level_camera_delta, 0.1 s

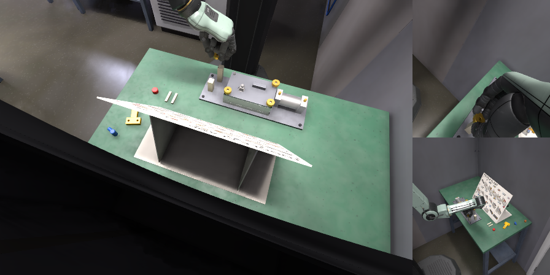R 28 473 508, 1 100 0, 99 -1 -17, 14, tips 19 40 148, 31 71 150, 8 73 150, -14 52 68. Base. Camera 1405, -1 92 40, 100 1 0

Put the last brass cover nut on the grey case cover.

R521499488500483499486t502518494i497492497m500492497r500500500
